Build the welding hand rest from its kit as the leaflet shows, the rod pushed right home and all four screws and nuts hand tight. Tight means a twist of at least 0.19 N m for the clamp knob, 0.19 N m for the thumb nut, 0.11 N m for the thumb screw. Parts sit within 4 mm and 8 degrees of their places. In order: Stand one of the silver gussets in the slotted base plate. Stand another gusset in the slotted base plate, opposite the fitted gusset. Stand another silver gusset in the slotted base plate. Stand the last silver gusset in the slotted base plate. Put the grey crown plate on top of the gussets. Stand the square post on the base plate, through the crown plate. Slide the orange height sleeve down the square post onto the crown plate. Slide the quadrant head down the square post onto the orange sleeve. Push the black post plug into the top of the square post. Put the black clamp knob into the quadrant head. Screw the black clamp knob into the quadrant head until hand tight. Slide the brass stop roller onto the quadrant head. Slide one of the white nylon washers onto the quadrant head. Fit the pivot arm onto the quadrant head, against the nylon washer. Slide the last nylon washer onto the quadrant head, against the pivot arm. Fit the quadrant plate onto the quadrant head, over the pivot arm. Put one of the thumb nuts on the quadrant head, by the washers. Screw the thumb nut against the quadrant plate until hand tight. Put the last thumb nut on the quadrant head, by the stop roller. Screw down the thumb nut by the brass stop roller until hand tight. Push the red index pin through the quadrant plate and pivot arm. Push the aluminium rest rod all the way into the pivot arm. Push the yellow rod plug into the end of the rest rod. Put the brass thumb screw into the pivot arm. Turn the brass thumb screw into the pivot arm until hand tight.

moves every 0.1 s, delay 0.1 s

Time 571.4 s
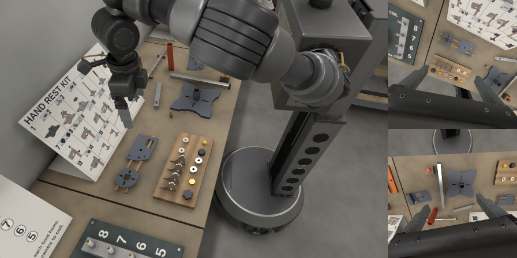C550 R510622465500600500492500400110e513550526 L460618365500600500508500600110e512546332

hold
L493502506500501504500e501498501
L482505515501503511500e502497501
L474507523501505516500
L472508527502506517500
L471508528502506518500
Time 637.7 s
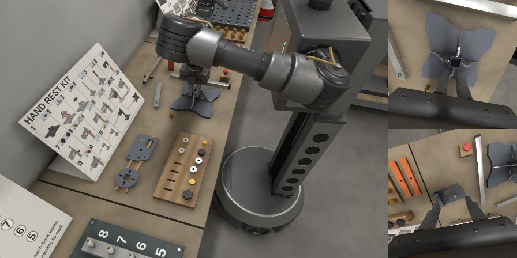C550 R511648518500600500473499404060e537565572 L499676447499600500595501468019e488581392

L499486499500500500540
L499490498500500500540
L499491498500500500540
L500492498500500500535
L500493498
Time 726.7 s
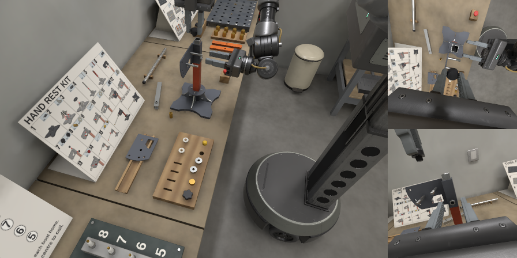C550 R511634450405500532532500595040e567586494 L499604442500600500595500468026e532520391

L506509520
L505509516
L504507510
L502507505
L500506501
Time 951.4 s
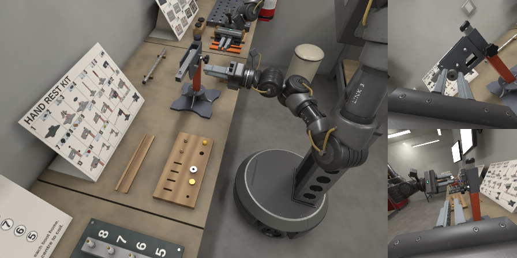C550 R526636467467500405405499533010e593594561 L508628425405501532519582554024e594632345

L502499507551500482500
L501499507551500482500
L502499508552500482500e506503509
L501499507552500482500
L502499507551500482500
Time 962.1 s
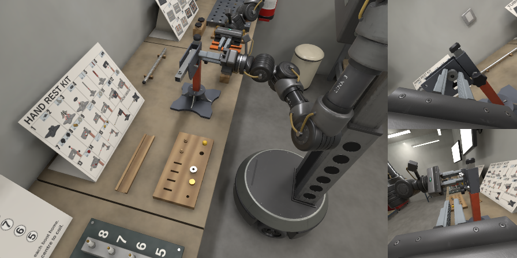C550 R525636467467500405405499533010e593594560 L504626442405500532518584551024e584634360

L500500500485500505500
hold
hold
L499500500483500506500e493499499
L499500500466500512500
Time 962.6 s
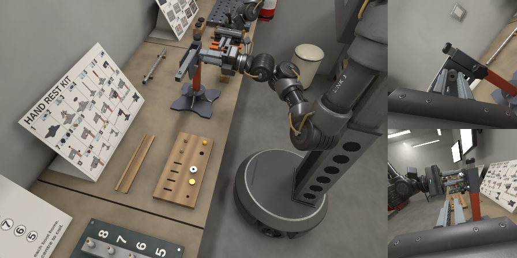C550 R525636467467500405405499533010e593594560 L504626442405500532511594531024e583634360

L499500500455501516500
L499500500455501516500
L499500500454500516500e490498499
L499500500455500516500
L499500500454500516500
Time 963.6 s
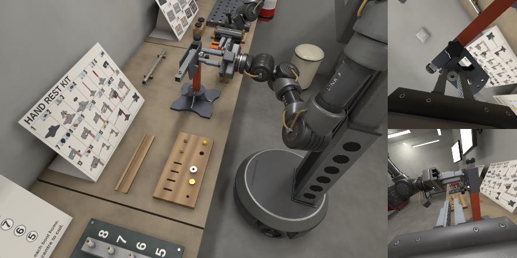C550 R525636467467500405405499533010e593594561 L504626441405501533474557423024e577633359

hold
L499500500500500500514
L499500500500500500510
hold
hold
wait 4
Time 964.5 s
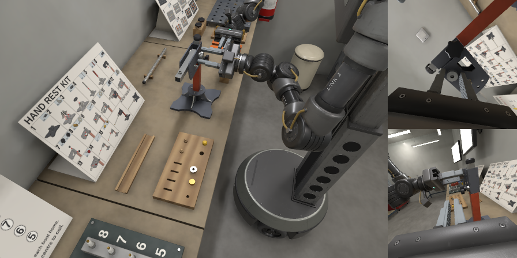C550 R525636467467500405405499533010e593594561 L503626442405501533474557422034e577633359

L500500500520500493500e501500500
L500500500539500487500
L500500500551500482500
L500501500552500482500e508502501
L501500500553499481500
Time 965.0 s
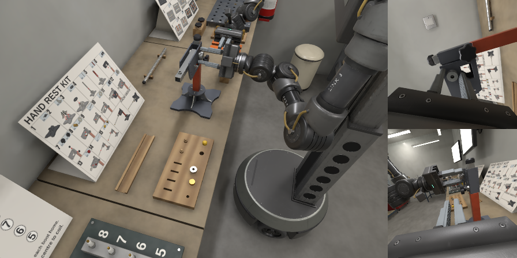C550 R525636467467500405405499533010e593594561 L503626442406500533487591461034e578633360

L501500500552499482500
L501500500552500482500e509502502
L500501500552500482500
L500500500553500482500
L500499500553500482500e509501502
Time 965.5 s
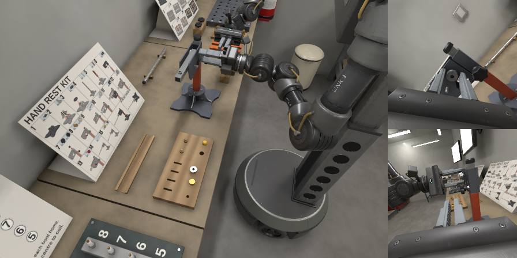C550 R525636467467500405405499533010e593594561 L503626442405500532516588546034e583634360

L501499500553500481500
L500499501553500481500
L500500500552500482500e509502502
L500500500552500482500
L500500500552500482500
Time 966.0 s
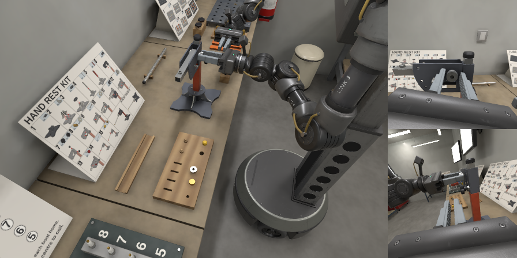C550 R525636467467500405405499533010e593594560 L504626442405500532532513594034e588635362

L500500500553500482500e510501503
L501500500552500482500
L501500500552500482500
L501500500552500481500e510501503
L500500500553500481500
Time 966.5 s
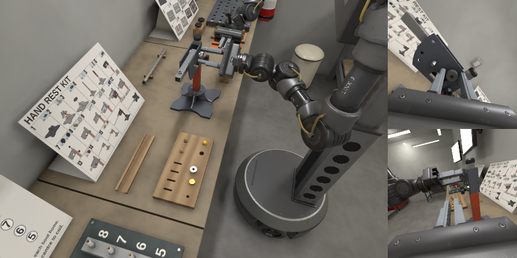C550 R525636467467500405405499533010e593594560 L504626442405500532522428566034e593636363

L500499500553500482500
L500500499553499482500e510501504
L500500499552500482500
L500500500552500482500
L500499500553500482500
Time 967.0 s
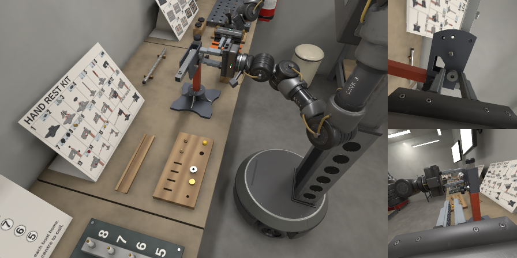C550 R525636467467500405405499533010e593594560 L504626442405501533494401484034e598636365

L500500500552500482500e511500505
L500500499553500481500
L500500499549500483500
L501500499533500488500e506500503
L500500500515500495500
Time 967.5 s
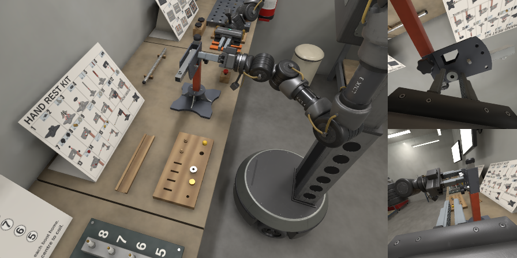C550 R525636467467500405405499533010e593594560 L503626441405501533471451417034e603636368

hold
hold
hold
L501500500500500500493
hold
hold
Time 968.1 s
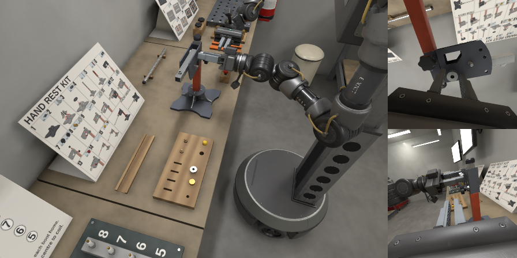C550 R525636467467500405405499533010e593594560 L504626442406500533470458414034e604636368

hold
L500499500500500500493
hold
L500500500500500500493
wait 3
L500500500480500507500
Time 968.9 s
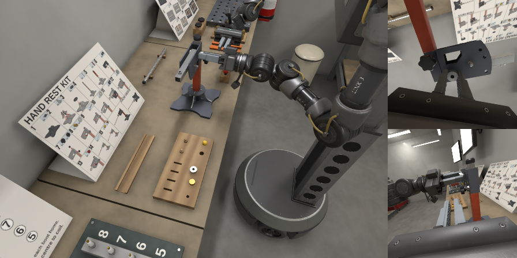C550 R525636467467500405405499533010e593594560 L504626442406501533470458414022e604636368

L500500500460500514500
L500500500448500518500e488500494
L500500500450500518500
L500500500466500512500
L500500500485500505500
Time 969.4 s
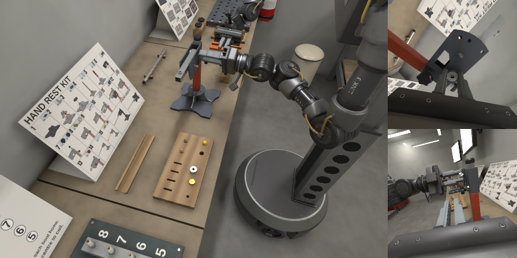C550 R525636467467500405405499533010e593594560 L504626442405500532486409460022e600636366

hold
hold
L500500500480500507500
L500500500459500514500
L500500500447500519500e486499494
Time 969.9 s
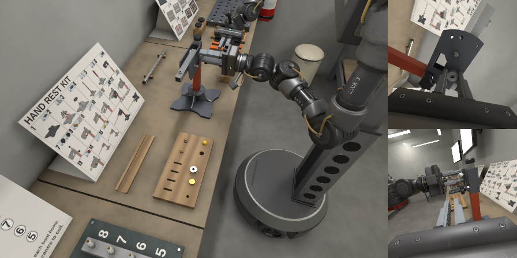C550 R525636467467500405405499533010e593594560 L504626442405501532493402481022e599636366

L500500500449501518500
L499500501466501512500
L499500501485500505500
L500500500497500501500
hold
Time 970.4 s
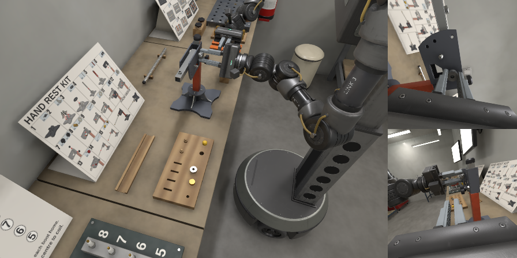C550 R525636467467500405405499533010e593594560 L504626442405501532512408537022e595636364

hold
L500500500480500507500
L500500500460500514500
L500500500448500518500
L499500500449501518500e487499495
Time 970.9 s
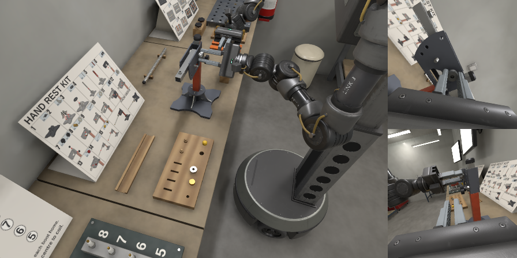C550 R525636467467500405405499533010e593594560 L504626442405500532522427565022e594636364

L499500500466501512500
L499500500485500505500
L500500500497500501500
hold
hold
L500500500480500507500
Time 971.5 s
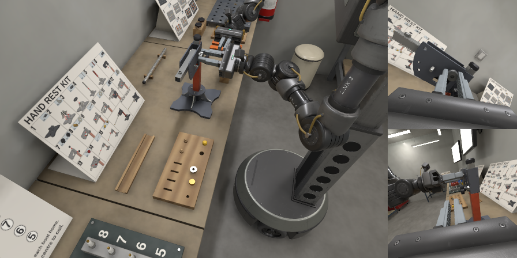C550 R525636467467500405405499533010e593594561 L504626442405500532529461587022e591636363

L499500500460500514500e490498497
L499500500448501518500
L499500500450501517500
L500500500466500512500
L500500500485500506500
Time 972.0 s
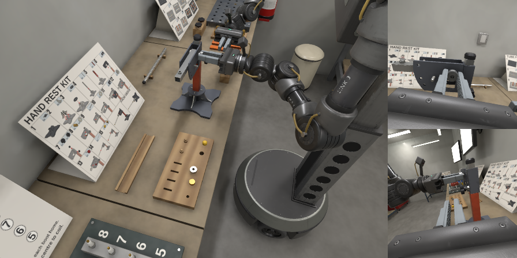C550 R525636467467500405405499533010e593594560 L503626442405501532532522592022e587635361

hold
hold
L499500500480500507500
L499500500459500514500e489498497
L499500500447501518500
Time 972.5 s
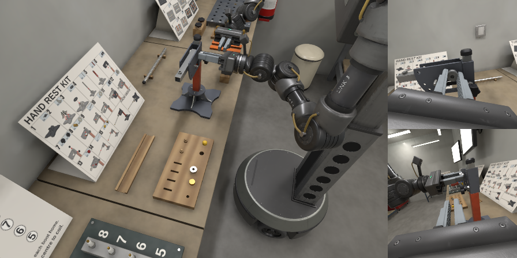C550 R525636467467500405405499533010e593594560 L503626442405500532529543586022e587635361

L499501500450501517500
L500501500467500512500
L500501500485500505500
hold
hold
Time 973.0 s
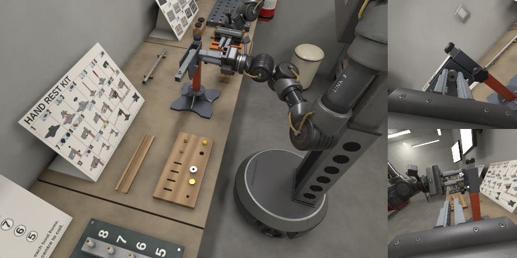C550 R525636467467500405405499533010e593594560 L503626442405500532514591540022e583634361

hold
L499501500482500506500
L499501500464500512500e491498498
L499500500452500516500
L499500500454500516500
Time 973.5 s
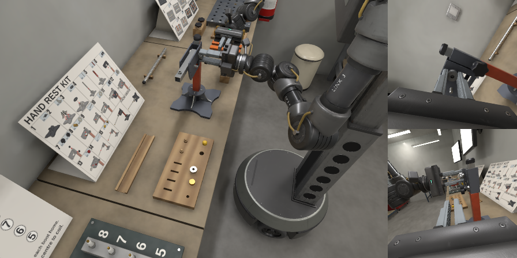C550 R526636467467500405405499533010e593594560 L503626442405500532504599511022e582634360

L499500500469500510500
L499500500486500504500
hold
hold
hold
L500500500482500506500
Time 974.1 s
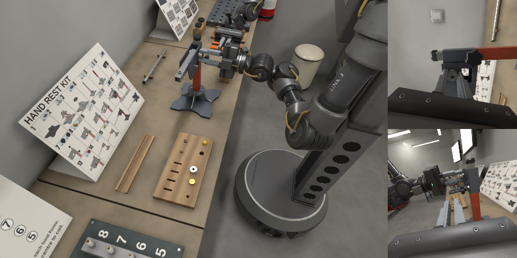C550 R525636467467500405405499533010e593594560 L503626442405500532492596475022e579633360

L500500500464500512500e491498498
L500500499452500516500
L500500499454501516500
L500500499469501511500
hold
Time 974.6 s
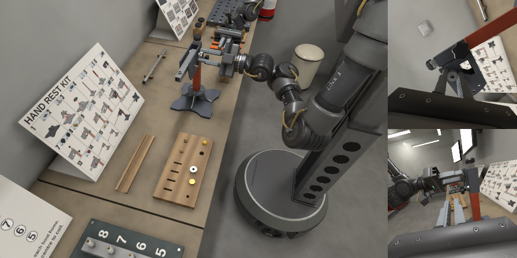C550 R525636467467500405405499533010e593594560 L503626442405500533476567430022e576632360

hold
L500500499500500500500
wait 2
L500500499500500500514
L500500499500500500512
hold
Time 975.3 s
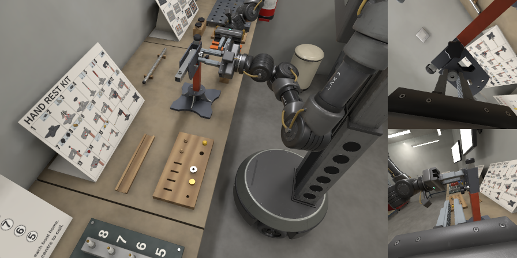C550 R525636467467500405405499533010e593594560 L503626441406500533473557422029e576632359

L500500500
hold
hold
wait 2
L500500500520500493500
L500500500539500486500
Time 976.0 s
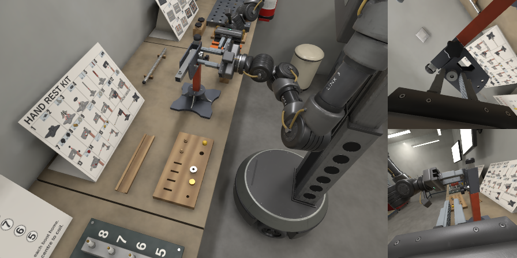C550 R525636467467500405405499533010e593594560 L503626441406500533474558423034e576632359

L500500500551499482500e507503502
L501500501552500482500
L500500500553500482500
L500500500552500482500
L500500500553500481500e509502502
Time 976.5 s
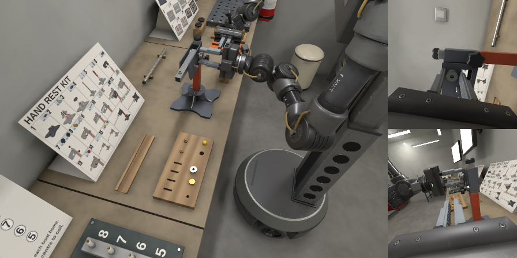C550 R525636467467500405405499533010e593594561 L503626442406500533498600495034e580633360

L501500500553500481500
L500500500552500482500
L500500500552500482500e508501502
L500500500552500481500
L500499500553500481500
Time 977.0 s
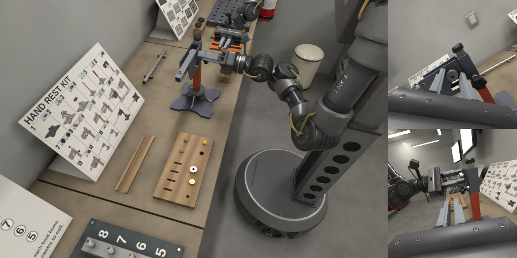C550 R525636467467500405405499533010e593594561 L503626442405500533525564572034e584634361

L500499500553500481500
L501500501553500482500e509502503
L501500500553500482500
L500500500552499482500
L500500499552500481500e510501504
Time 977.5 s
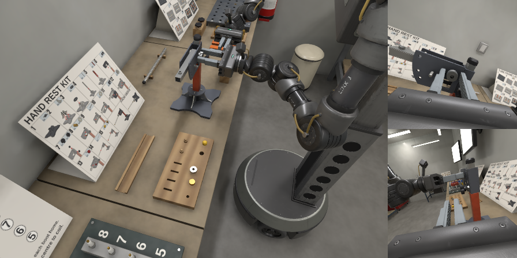C550 R525636467467500405405499533010e593594561 L503626442405500532532476592034e589635362

L501500500553500481500
L501500500552500482500
L500500500552500482500e510501504
L500500500553500482500
L499499499553500482500e508500503
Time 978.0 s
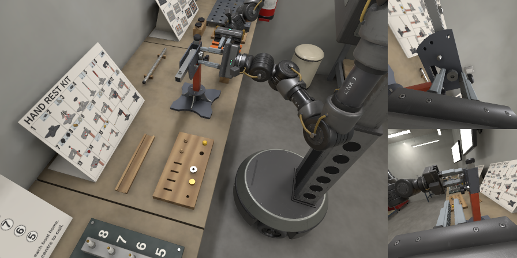C550 R525636467467500405405499533010e593594561 L503626442405501532512408536034e595636364

L500500499552500482500
L500500500553500481500
L501500500552500481500e510501506
L500499500552500482500
L500500499552499482500
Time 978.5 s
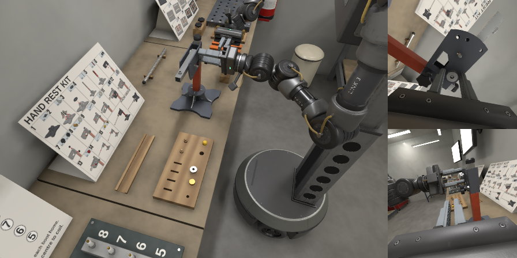C550 R525636467467500405405499533010e593594560 L503626442406501533482414452034e600636366

L500500500550499483500e510500506
L501500500533500489500
L501500500515500495500
L500500499
hold
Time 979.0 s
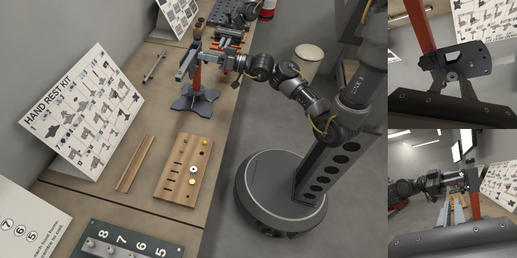C550 R525636467467500405405499533010e593594561 L503626442405501533470458414034e603636368

hold
L500499500499500500493
hold
hold
L500500500500500500493
hold
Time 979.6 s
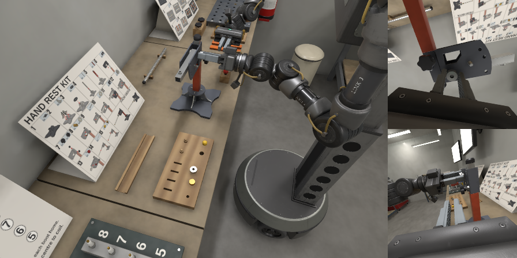C550 R525636467467500405405499533010e593594560 L503626442405501532470458414027e603636368

L500500499500500500493
hold
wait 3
L500500499480500507500
L500500500460500514500
L500500500448500519500
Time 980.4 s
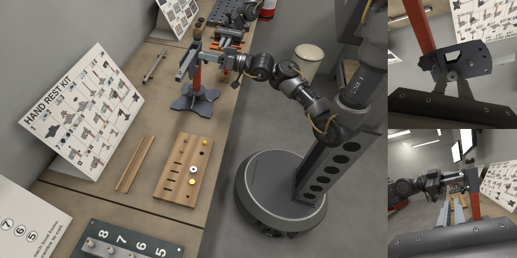C550 R525636467467500405405499533010e593594561 L503626442405501533471451418024e603636368

L500500500450501518500e487500493
L499500499466501512500
hold
hold
hold
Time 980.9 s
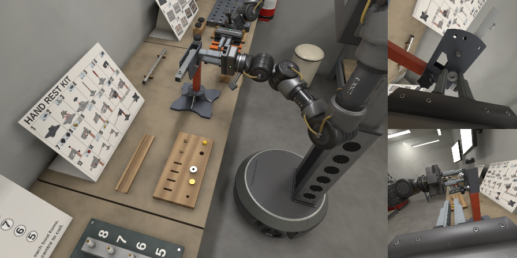C550 R525636467467500405405499533010e593594561 L503626442406501533488407466023e599636366

L500500499480500507500
L500500499460500514500
L500500499448500519500e488499496
L499500499450500518500
L499500499466500512500
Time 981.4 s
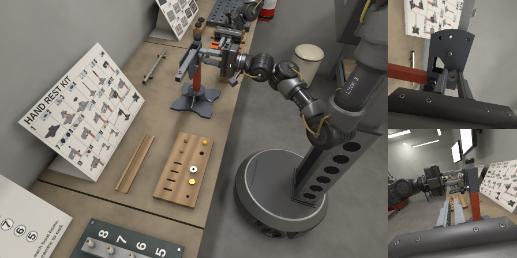C550 R525636467467500405405499533010e593594561 L503626442405501533502400508023e597636365

L499500499485500505500
hold
hold
L500500499480500507500
L499500500460500514500e490499497
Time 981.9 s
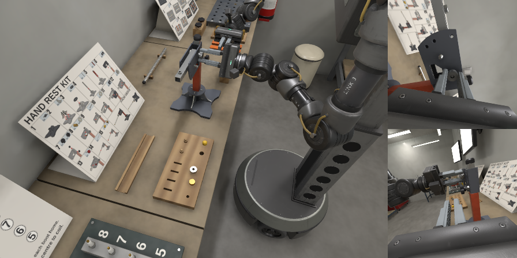C550 R525636467467500405405499533010e593594561 L503626442405501533512408538023e595636364

L499500500449500518500
L500500500450500518500
L500500500466500512500
hold
hold
